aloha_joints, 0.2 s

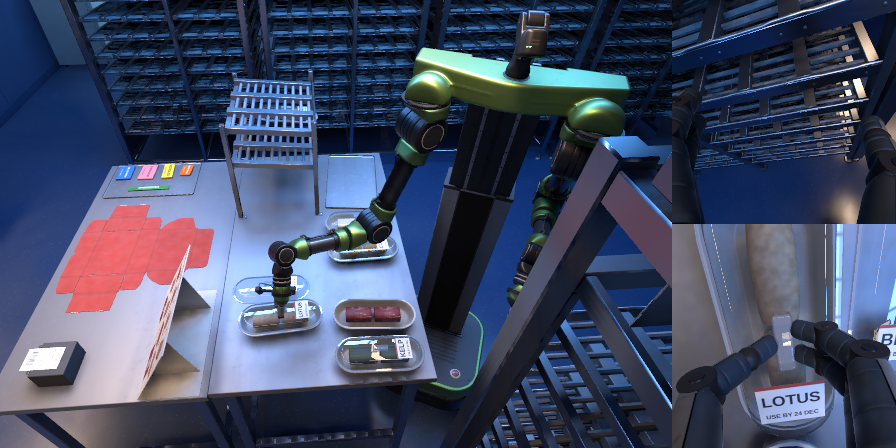R joints 42 16 85 31 -82 108, 504 -543 85, 0 -15 -99, -88 -47 7, 9, tips 0 -13 143, 12 13 145, -12 14 145. L joints -6 -43 141 11 -46 81, 380 249 204, 73 46 -51, 32 -88 -35, 126, tips 0 75 145, 12 -74 147, -12 -74 147. Torso joints 713. Base. Camera 1202 -67 1289, -67 -26 -69, -36 93 0
[-0.106, -0.757, 2.453, 0.185, -0.796, 1.415, 1.00, 0.000, 0.075, 0.145, 0.012, -0.074, 0.147, -0.012, -0.074, 0.147, 0.726, 0.280, 1.479, 0.546, -1.431, 1.886, 0.08, 0.000, -0.013, 0.143, 0.012, 0.013, 0.145, -0.012, 0.014, 0.145, 0.713, 0.000, 0.000, 0.000]

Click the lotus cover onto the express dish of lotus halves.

[-0.108, -0.756, 2.453, 0.183, -0.796, 1.417, 1.00, 0.000, 0.075, 0.145, 0.012, -0.074, 0.147, -0.012, -0.074, 0.147, 0.725, 0.278, 1.453, 0.544, -1.405, 1.872, 0.00, 0.000, 0.012, 0.130, 0.012, -0.010, 0.134, -0.012, -0.009, 0.134, 0.713, 0.000, 0.000, 0.000]
